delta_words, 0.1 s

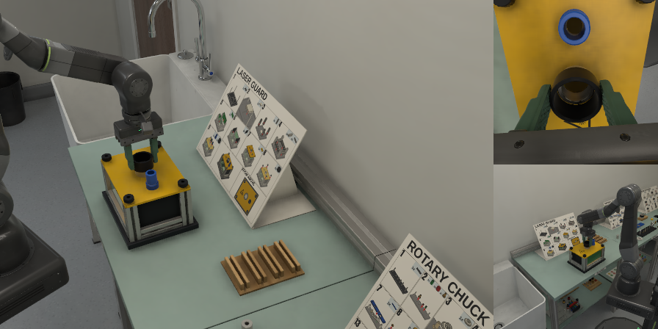R -276 873 1285, 0 100 0, -87 0 -50, 53. Base. Camera 1923, -1 57 82, 100 1 0

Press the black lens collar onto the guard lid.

R left 1 down 5 near 1 tipaway 0 close 10 B500500500
